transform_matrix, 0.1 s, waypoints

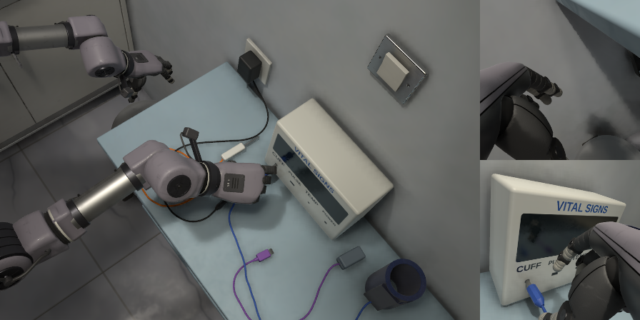R 601 -412 919, 49 9 -87, 63 -72 28, 33, tips 14 13 124, 23 80 126, 5 43 74, -11 40 66, -27 38 59. L 595 -12 734, 0 0 -100, -100 0 0, 96, tips 15 12 123, 26 -105 124, 5 -106 125, -16 -106 122, -40 -102 103. Camera 270 -651 1855, 31 27 -91, 79 -61 9
right matrix: 0.601 0.632 0.489 0.601 0.687 -0.721 0.088 -0.412 0.408 0.284 -0.868 0.919; gripper: 0.033; thumb: 0.014 0.013 0.124; index: 0.023 0.080 0.126; middle: 0.005 0.043 0.074; ring: -0.011 0.040 0.066; little: -0.027 0.038 0.059
left matrix: 0.000 -1.000 0.000 0.595 -1.000 0.000 -0.001 -0.012 0.001 0.000 -1.000 0.734; gripper: 0.096; thumb: 0.015 0.012 0.123; index: 0.026 -0.105 0.124; middle: 0.005 -0.106 0.125; ring: -0.016 -0.106 0.122; little: -0.040 -0.102 0.103

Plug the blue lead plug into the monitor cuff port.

right matrix: 0.508 0.739 0.443 0.594 0.793 -0.602 0.094 -0.412 0.336 0.304 -0.892 0.917; thumb: 0.014 0.014 0.124; index: 0.023 0.079 0.126
left matrix: 0.000 -1.000 0.000 0.595 -1.000 0.000 0.000 -0.012 0.000 0.000 -1.000 0.734
